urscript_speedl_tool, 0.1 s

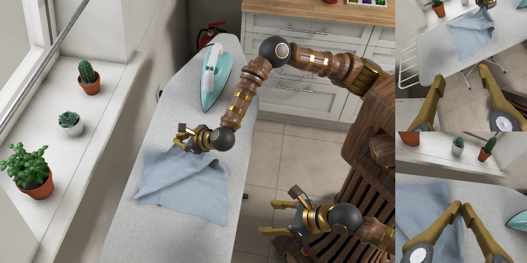R -99 1045 781, -65 60 46, 50 -12 86, 2. L 159 984 470, -69 64 34, 44 0 90, 70. Camera 2007, -3 79 61, 100 4 0

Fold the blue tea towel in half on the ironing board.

speedl(in_tool([0.023, -0.062, -0.100, 0.55, 0.23, -1.04]), a=5) # right
rq_move(244) # right
speedl(in_tool([0.000, 0.000, 0.000, 0.00, 0.00, 0.00]), a=5) # left
rq_move(76) # left
